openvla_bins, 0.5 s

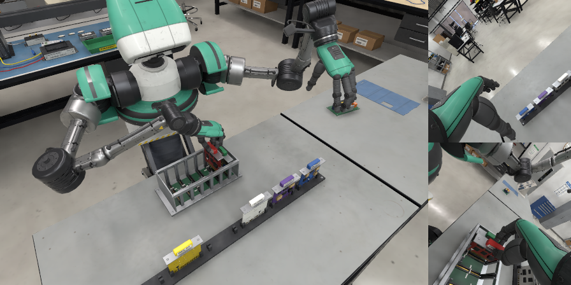R -7 13 894, 12 71 69, 83 -45 32, 9, tips 15 35 124, 24 59 126, 7 59 126, -10 43 56, -22 41 51. L 301 -125 728, 2 73 68, -43 -60 67, 96, tips 15 12 123, 21 -106 124, 4 -106 125, -13 -107 122, -28 -104 102. Camera 773, -2 -74 -68

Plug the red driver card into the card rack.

128 135 134 132 131 124 0 128 128 128 128 128 128 128 128 128 128 128 128 128 128 128 128 128 128 128 128 128 255 128 128 128 128 128 128 128 128 128 128 128 128 128 128 128
